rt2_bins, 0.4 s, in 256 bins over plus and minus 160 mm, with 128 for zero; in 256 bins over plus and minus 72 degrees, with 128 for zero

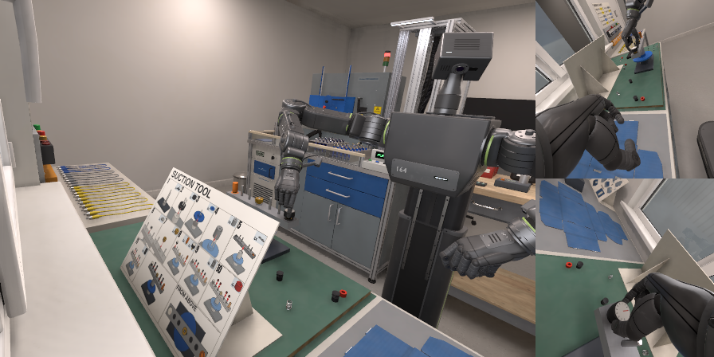R 501 -197 979, -2 -1 -100, 79 61 -2, 15, tips 12 21 104, 13 59 105, 6 36 55, -8 34 50, -17 33 45. L 440 211 982, -21 -15 -96, -57 82 0, 17, tips 14 -19 90, 14 -60 92, 5 -37 62, -8 -34 55, -18 -33 50. Base. Camera 1056 288 1273, -66 -70 -27, -74 67 8

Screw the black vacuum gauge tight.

0 128 129 129 128 128 53 254 128 128 128 128 128 128 128 129 126 128 129 126 128 129 127 128 128 128 128 128 128 200 128 128 128 128 128 128 128 128 128 128 128 128 128 128 128 128 128 128
